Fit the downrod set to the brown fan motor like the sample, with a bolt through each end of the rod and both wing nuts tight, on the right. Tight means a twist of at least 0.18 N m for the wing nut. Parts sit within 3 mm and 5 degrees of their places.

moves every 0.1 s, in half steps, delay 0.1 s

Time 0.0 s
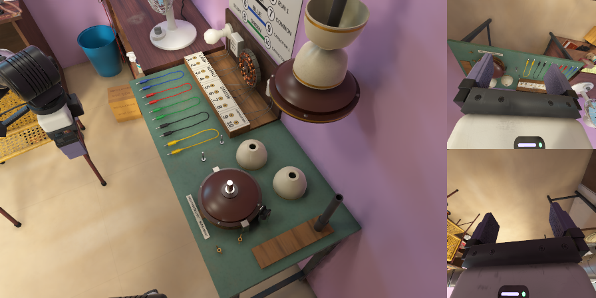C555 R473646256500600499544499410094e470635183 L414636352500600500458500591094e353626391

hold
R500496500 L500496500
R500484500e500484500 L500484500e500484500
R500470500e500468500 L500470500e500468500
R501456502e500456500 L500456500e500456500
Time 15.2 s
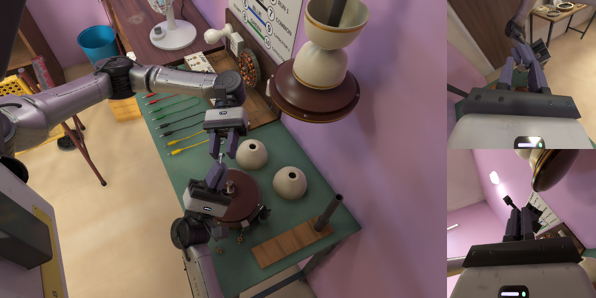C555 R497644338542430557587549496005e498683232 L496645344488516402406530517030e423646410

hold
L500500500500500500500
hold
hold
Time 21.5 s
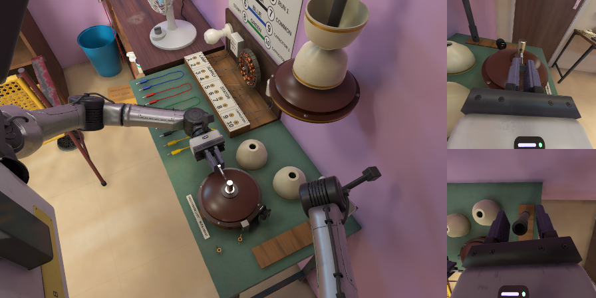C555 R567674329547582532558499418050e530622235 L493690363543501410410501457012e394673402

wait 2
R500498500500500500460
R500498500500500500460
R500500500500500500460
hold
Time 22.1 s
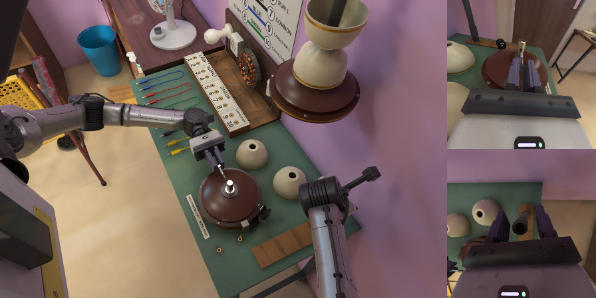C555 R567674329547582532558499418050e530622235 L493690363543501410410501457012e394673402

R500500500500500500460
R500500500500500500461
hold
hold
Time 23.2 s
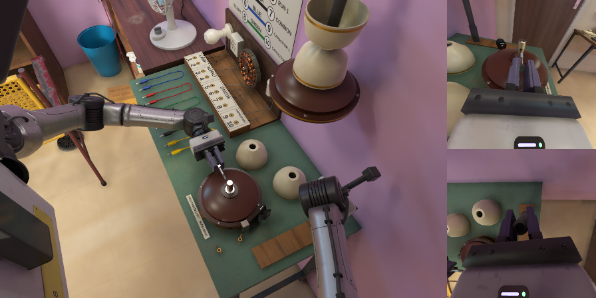C555 R567673329547582532558499418021e530621235 L493690363543501410410501457012e394672402

R468454510500508500500
R441456521500512500500
R417458529500516500500
R405458531500518500500e495472543
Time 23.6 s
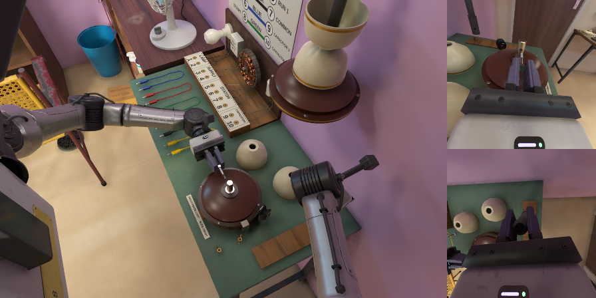C555 R562664330548583530555499416021e530615236 L493690363543501410410501457012e394672402

R404458530499518498500e494470548
R403454528499518498500e490470553
R403452525499518498500e487474557
R403450525499520498500e483470561
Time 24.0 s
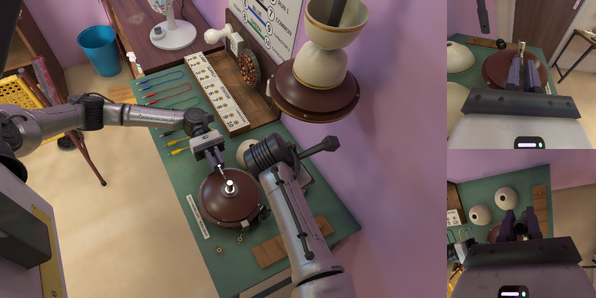C555 R540654336552582523542498409021e529610245 L493690363543501410410501457012e394672402

R404448527499520498500e477464567
R406450530500518500500
R411448534501518502500
R418456535503516501500
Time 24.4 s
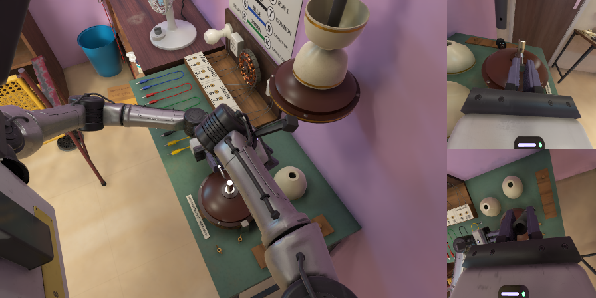C555 R520644342555582515529497404021e524603259 L493690363543501410410501457012e394673402

R429470533503514501500e467470562
R449492524503510501500e473466544
R471512515500506500500e481480527
R489520504
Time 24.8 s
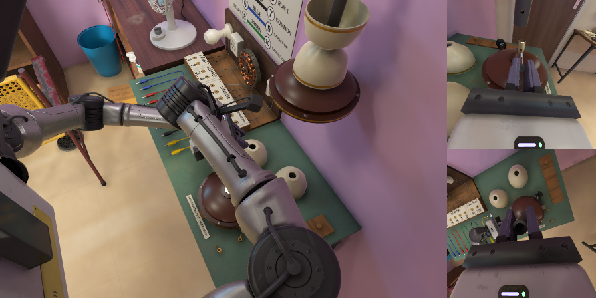C555 R506638348556582511519499402021e518597271 L493690363543501410410501457012e394672402

R496514500
R500506500
hold
hold
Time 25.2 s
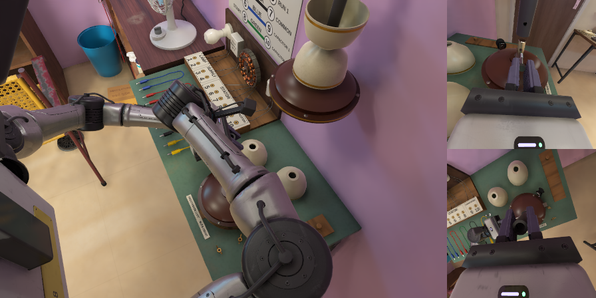C555 R504641348556582510519499402021e517598273 L493690363543501410410501457012e394673402

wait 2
R498508501501502502500
R497518502501504502500
R498520501
R500518500
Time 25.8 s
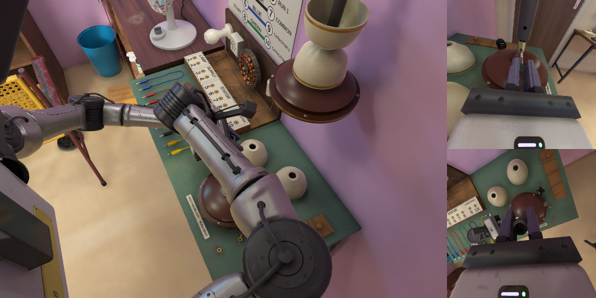C555 R504643349556583509517499401021e517599273 L493690363543501410410501457012e394673402

R500520500
R500526500
R500530500
R498532501
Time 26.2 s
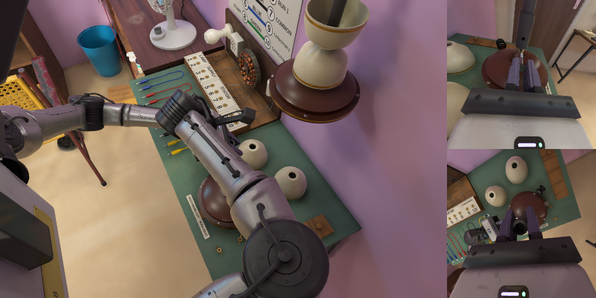C555 R504647349556583509517499401021e517602273 L493690363543501410410501457012e394673402

R498526501
R500516500
R500506500
hold
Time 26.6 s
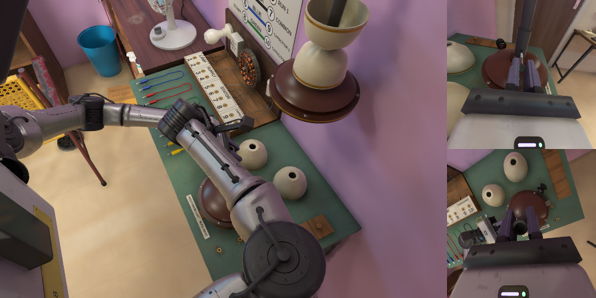C555 R504654349556583509517499401021e517606274 L493690363543501410410501457012e394673402

hold
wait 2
R500502500500500500529 L502500496
L505498492
L507498491
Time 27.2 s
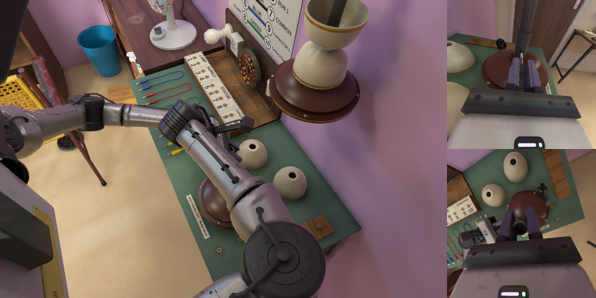C555 R504654349556582509517499401021e517606274 L493690363543501410410501457012e394673402

L503498493
L502500496497500499500
hold
L500500500500500500500
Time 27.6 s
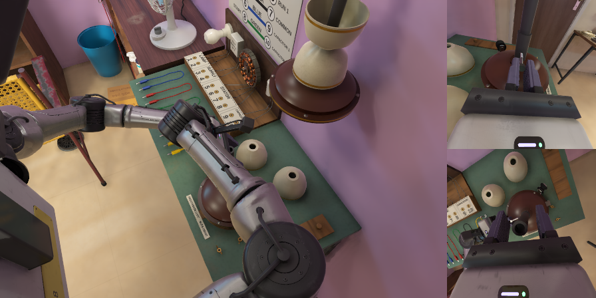C555 R504654349556582509517499401050e517606274 L494690362543500410410500457012e395673402

hold
hold
hold
L502500496
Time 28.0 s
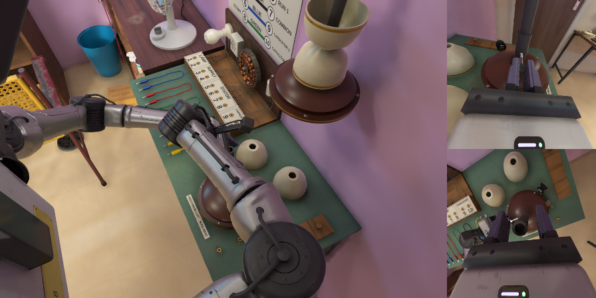C555 R504654349556582509517499401050e517606274 L494690362543501410410500457012e395673402

L503502493
L504502491
L505500492
L504500495
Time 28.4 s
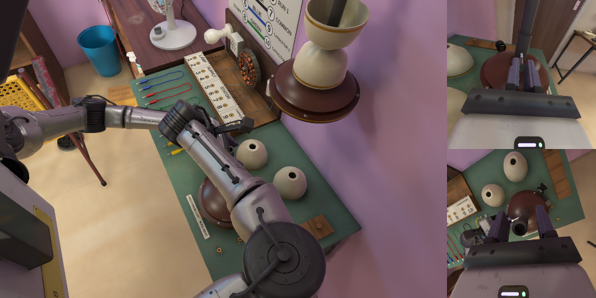C555 R504654349556582509517499401050e517606274 L494690360543501410410500457012e395674401

L502500499
hold
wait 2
R500476500500500500472e501480497 L503500493
R500454500e500468496 L506500487
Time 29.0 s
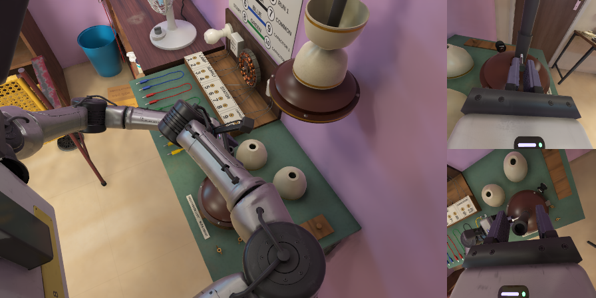C555 R504654349556582509517499401050e517606274 L495690360543501410410500457012e395674401

R502442499e500464493 L509500483
R505450492499496503500e503472489 L508500481
R513458478499488505500 L506498483
R521476462496478509500 L509500483
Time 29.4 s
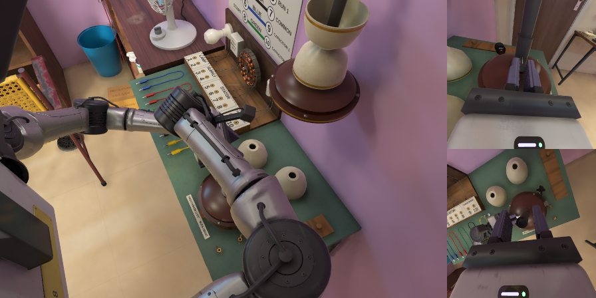C555 R504644348555583510518499402036e517599272 L496690357543501410410500457012e397674400

R529488448493470511500 L509500480
R531500442492466514500 L508500481
R524518446490464515500 L505500485
R512536453488464514500 L504500491
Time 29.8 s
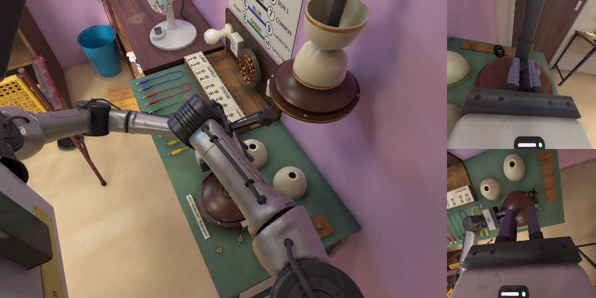C555 R509641338546587516537498407022e524599258 L498690353543501410410501457012e398675399

R503556461485464514500
R495568468485466514500e512534465
R486582476483468515500e508538479
R479590480483468515500
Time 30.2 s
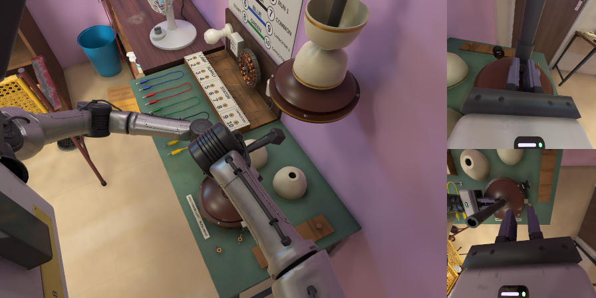C555 R511651330532593517560494420022e528605247 L498690352543501410410500457012e399676398

R478596483483466515500
R482600481482466513500
R486600480482466513500
R491600477483466515500
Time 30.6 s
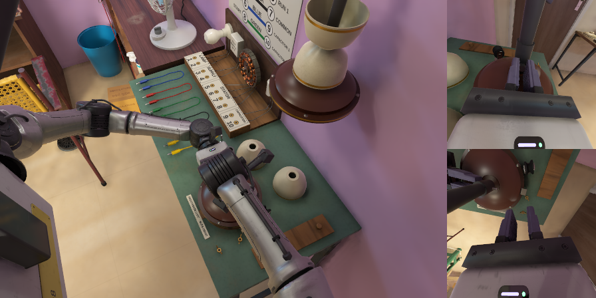C555 R506671326519598511578492438022e529616246 L498690352543501410410500457012e399675398

R498602473486466515500e497548490
R506602471485468514500e497546490
R509594472488470512500e497544490
R509578476490474511500e495538491
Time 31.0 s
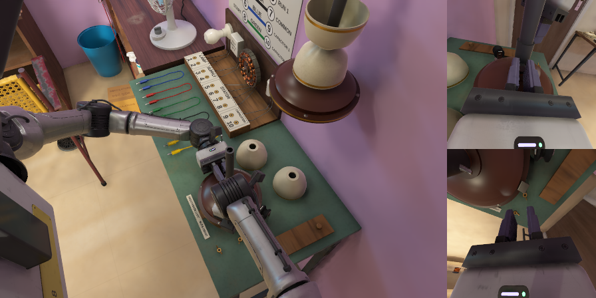C555 R506693321507600503592495460022e528627244 L498690352543501410410500457012e399675398

R507548484495484508500e496524493
R505524492498492504500
hold
R500502500
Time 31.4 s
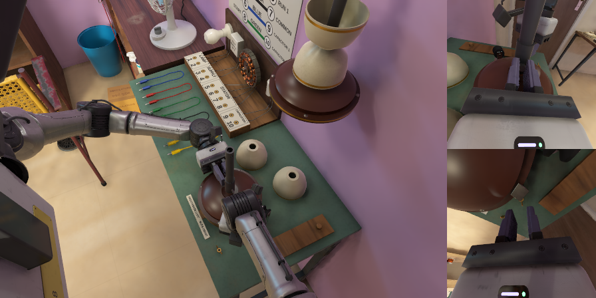C555 R507704317501600499596499473022e527632243 L498690352543501410410500457012e399676398

hold
hold
hold
R502518499500494500500
R502536499500488500500
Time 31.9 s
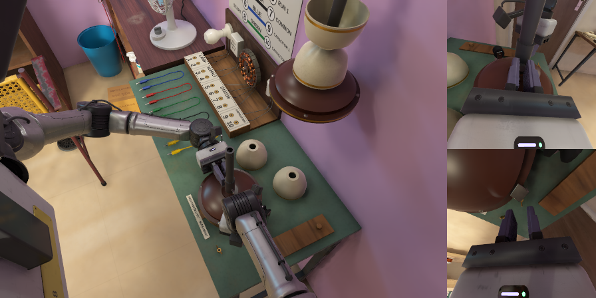C555 R507705317501600499596499473022e527632243 L498690352543501410410500457012e399676398

R499544498500486500500
R498538501500488500500
R500530500500492500500
R500524500
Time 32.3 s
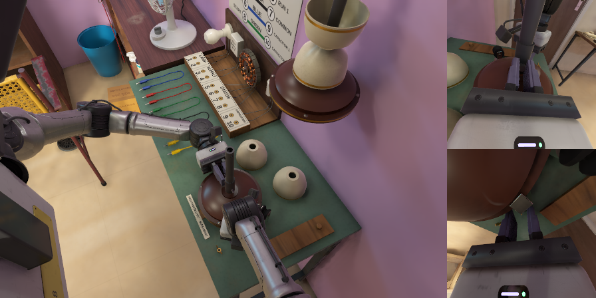C555 R507712317501600499598499482022e526637243 L498690352543501410410500457012e399676398

R502518499
R500512500
R500506500
hold
